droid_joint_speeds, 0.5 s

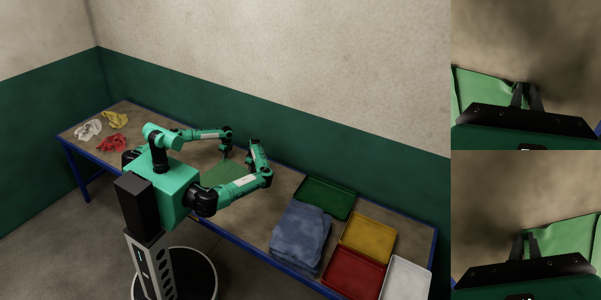R joints 78 17 -88 57 87 -88 -48, 715 -128 16, -15 1 -99, -99 4 15, 13. L joints 76 11 -85 49 83 -90 -55, 729 97 15, -15 0 -99, 99 -5 -15, 15. Torso joints 605. Base. Camera -679 -878 1470, 64 44 -63, 57 -82 0

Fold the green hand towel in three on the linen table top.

[-0.01, -0.03, 0.01, -0.07, 0.04, -0.06, -0.04, 0.94, 0.00, -0.05, 0.01, -0.10, 0.04, -0.08, -0.05, 0.93, 0.000, 0.000, 0.000, 0.000]
